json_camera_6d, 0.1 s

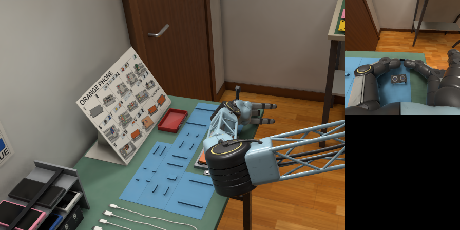R 301 -24 1718, 41 -10 91, 90 16 -40, 6, tips 0 -16 158, 30 115 164, 0 13 160, -30 116 164. Camera 1034, -12 -80 -59
{"arm": {"position": [0.301, -0.024, 1.718], "rotation": [0.106, -0.982, -0.156, 0.905, 0.160, -0.395], "gripper": 0.006, "thumb": [0.000, -0.016, 0.158], "index": [0.030, 0.115, 0.164], "middle": [0.000, 0.013, 0.160], "ring": [-0.030, 0.116, 0.164]}}

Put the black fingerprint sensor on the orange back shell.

{"arm": {"position": [0.299, -0.020, 1.714], "rotation": [0.106, -0.982, -0.156, 0.904, 0.160, -0.395], "gripper": 0.006, "thumb": [0.000, -0.017, 0.158], "index": [0.030, 0.116, 0.164], "middle": [0.000, 0.014, 0.160], "ring": [-0.030, 0.116, 0.164]}}
